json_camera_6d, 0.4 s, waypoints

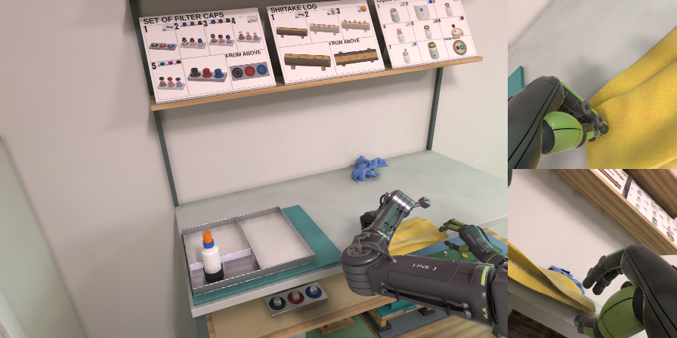R 632 221 1058, -22 11 97, -22 -97 6, 31, tips 15 24 124, 24 70 125, 6 70 125, -10 41 66, -21 39 60. L 410 231 1072, 8 90 42, 22 39 -89, 0, tips 15 -50 124, 25 -48 125, 5 -48 124, -10 -43 56, -22 -42 51. Base. Camera 699, -9 -91 -41
{"right": {"position": [0.632, 0.221, 1.058], "rotation": [-0.951, 0.199, -0.238, -0.218, -0.974, 0.056], "gripper": 0.031, "thumb": [0.015, 0.024, 0.124], "index": [0.024, 0.070, 0.125], "middle": [0.006, 0.070, 0.125], "ring": [-0.010, 0.041, 0.066], "little": [-0.021, 0.039, 0.060]}, "left": {"position": [0.410, 0.231, 1.072], "rotation": [0.972, -0.166, 0.164, 0.218, 0.395, -0.893], "gripper": 0.000, "thumb": [0.015, -0.050, 0.124], "index": [0.025, -0.048, 0.125], "middle": [0.005, -0.048, 0.124], "ring": [-0.010, -0.043, 0.056], "little": [-0.022, -0.042, 0.051]}, "base": [0.000, 0.000, 0.000]}

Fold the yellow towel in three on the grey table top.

{"right": {"position": [0.629, 0.221, 1.065], "rotation": [-0.951, 0.199, -0.238, -0.218, -0.974, 0.056], "gripper": 0.031, "thumb": [0.015, 0.023, 0.124], "index": [0.024, 0.069, 0.126], "middle": [0.006, 0.069, 0.125], "ring": [-0.010, 0.041, 0.066], "little": [-0.021, 0.039, 0.060]}, "left": {"position": [0.410, 0.233, 1.073], "rotation": [0.972, -0.167, 0.164, 0.218, 0.391, -0.894], "gripper": 0.000, "thumb": [0.020, -0.082, 0.105], "index": [0.018, -0.032, 0.117], "middle": [0.004, -0.033, 0.115], "ring": [-0.010, -0.043, 0.056], "little": [-0.021, -0.041, 0.052]}, "base": [0.000, 0.000, 0.000]}
